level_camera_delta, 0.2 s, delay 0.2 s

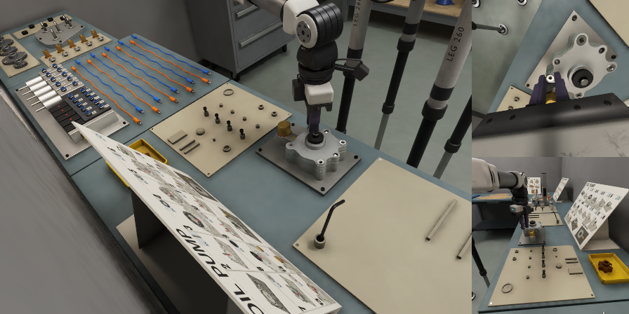R 119 464 545, 0 100 0, 2 0 -100, 17. Base. Camera 527, -9 71 70, 99 13 0

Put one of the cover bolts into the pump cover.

R500491500500500500505
